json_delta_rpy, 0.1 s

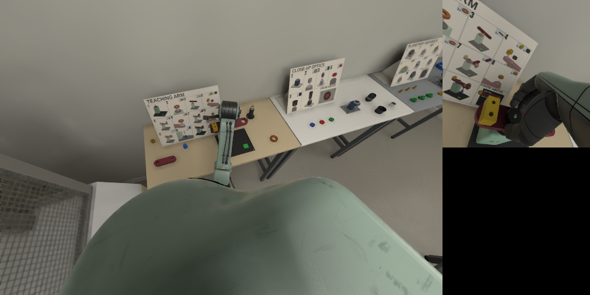R 517 -349 174, -1 0 -100, 81 -59 0, 36, tips 20 29 149, 31 83 150, 8 84 150, -13 48 78. Base. Head -34 60. Camera 85 -37 830, 41 -28 -87, -56 -83 0

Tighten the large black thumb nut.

{"arm": {"rotation": {"roll": -0.1, "pitch": -0.2, "yaw": 9.3}, "thumb": {"thumb_x": 0.1, "thumb_y": 1.1, "thumb_z": 0.0}, "index": {"index_x": 0.4, "index_y": -1.5, "index_z": 0.0}, "middle": {"middle_x": 0.0, "middle_y": -1.0, "middle_z": -0.2}}}
